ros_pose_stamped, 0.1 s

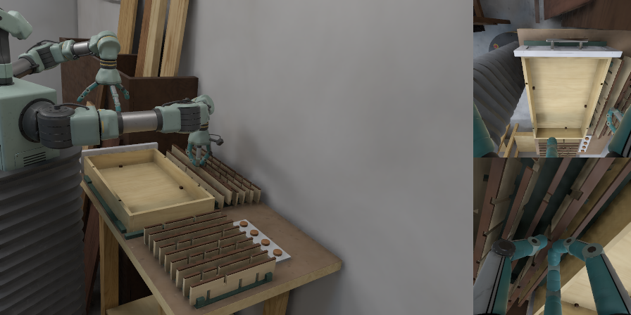R 617 -295 80, 0 -1 -100, -90 43 0, 6, tips 0 -16 145, 5 6 142, -5 6 142. L 476 52 266, 0 0 -100, 100 9 0, 142, tips 0 109 127, 95 -55 129, -95 -55 129. Base. Camera -638 -1131 715, 82 44 -37, 50 -86 11
right_pose: {position: {x: 0.6166, y: -0.2945, z: 0.0801}, orientation: {x: 0.532, y: -0.847, z: 0.003, w: 0.002}}
right_gripper: {position: 0.0055}
right_thumb: {thumb_x: 0.0000, thumb_y: -0.0160, thumb_z: 0.1450}
right_index: {index_x: 0.0052, index_y: 0.0062, index_z: 0.1424}
right_middle: {middle_x: -0.0053, middle_y: 0.0063, middle_z: 0.1420}
left_pose: {position: {x: 0.4765, y: 0.0518, z: 0.2660}, orientation: {x: 0.675, y: 0.738, z: 0.002, w: 0.001}}
left_gripper: {position: 0.1421}
left_thumb: {thumb_x: 0.0000, thumb_y: 0.1092, thumb_z: 0.1270}
left_index: {index_x: 0.0949, index_y: -0.0549, index_z: 0.1290}
left_middle: {middle_x: -0.0949, middle_y: -0.0548, middle_z: 0.1290}
base: {forward: 0.0000, left: 0.0000, turn_left: 0.000}

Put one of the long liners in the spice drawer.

right_pose: {position: {x: 0.6163, y: -0.2950, z: 0.0875}, orientation: {x: 0.532, y: -0.847, z: 0.004, w: 0.002}}
right_gripper: {position: 0.0117}
right_thumb: {thumb_x: 0.0000, thumb_y: 0.0069, thumb_z: 0.1314}
right_index: {index_x: -0.0154, index_y: -0.0089, index_z: 0.1250}
right_middle: {middle_x: 0.0146, middle_y: -0.0088, middle_z: 0.1247}
left_pose: {position: {x: 0.4765, y: 0.0519, z: 0.2660}, orientation: {x: 0.674, y: 0.738, z: 0.002, w: 0.001}}
left_thumb: {thumb_x: 0.0000, thumb_y: 0.1093, thumb_z: 0.1269}
left_index: {index_x: 0.0957, index_y: -0.0555, index_z: 0.1280}
left_middle: {middle_x: -0.0957, middle_y: -0.0554, middle_z: 0.1280}
